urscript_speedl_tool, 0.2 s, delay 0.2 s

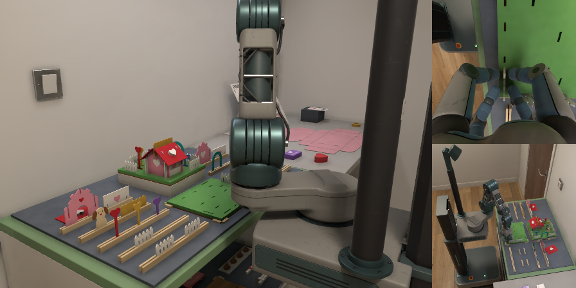R 105 428 1011, 1 100 0, -19 0 98, 29, tips 0 -24 157, 24 0 158, 0 24 157, -24 0 157. Base. Camera 470, 0 27 96, 100 0 0

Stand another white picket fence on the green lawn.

speedl(in_tool([0.004, -0.009, -0.086, 0.00, 0.00, 0.00]), a=5)
rq_move(209)
set_thumb([0.000, 0.000, 0.000])
set_index([0.000, 0.000, 0.000])
set_middle([0.000, 0.000, 0.000])
set_ring([0.000, 0.000, 0.000])
set_base([0.000, 0.000, 0.00])
